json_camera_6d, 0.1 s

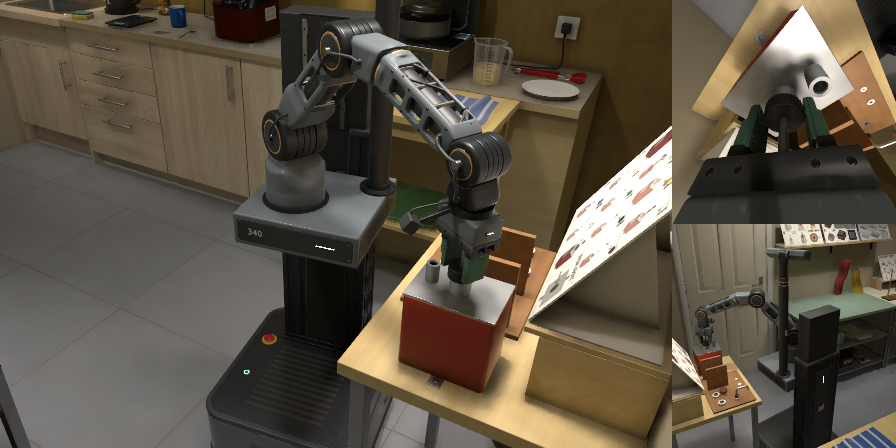R 205 67 960, -1 86 51, -45 -46 76, 45. Base. Camera 748, 1 -86 -51
{"arm": {"position": [0.205, 0.067, 0.960], "rotation": [-0.895, 0.221, -0.389, -0.447, -0.464, 0.765], "gripper": 0.045}, "base": [0.000, 0.000, 0.000]}

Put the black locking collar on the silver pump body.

{"arm": {"position": [0.205, 0.066, 0.961], "rotation": [-0.998, -0.044, 0.054, 0.069, -0.511, 0.857], "gripper": 0.035}, "base": [0.000, 0.000, 0.000]}
